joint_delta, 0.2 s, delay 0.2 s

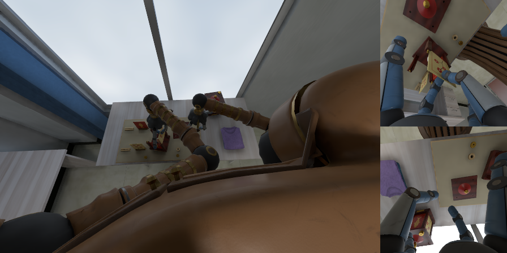R joints 76 45 -114 122 41 -97 30, 469 -220 1010, 0 0 -100, 93 37 0, 42, tips 0 -31 179, 142 0 161, 0 31 179, -146 0 158. L joints -83 55 102 103 -62 -95 36, 502 47 1017, -19 8 -98, -49 -87 2, 0, tips 0 7 179, 121 0 175, 0 -10 179, -121 0 175. Torso joints 623. Camera 93 -26 1846, 41 -15 -90, -35 -94 0

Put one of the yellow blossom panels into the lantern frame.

R500500500500500500500499t500500500i504500496m500499500 L501485515470519524516500t500486492i500500500m500521485r500500500
